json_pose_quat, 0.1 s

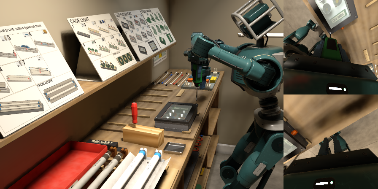R 312 -210 137, 1 0 -100, -50 -86 -1, 17. L 356 -43 251, 1 1 -100, 57 -82 0, 42. Base. Camera 374 1756 675, 16 -94 -29, -99 -16 -2
{"right": {"position": [0.312, -0.210, 0.137], "rotation": [0.003, -0.966, 0.260, -0.003], "gripper": 0.017}, "left": {"position": [0.356, -0.043, 0.251], "rotation": [0.002, -0.954, -0.300, -0.005], "gripper": 0.042}, "base": [0.000, 0.000, 0.000]}

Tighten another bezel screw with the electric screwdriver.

{"right": {"rotation": [0.003, -0.966, 0.260, -0.002]}, "left": {"position": [0.358, -0.041, 0.246], "gripper": 0.032}}
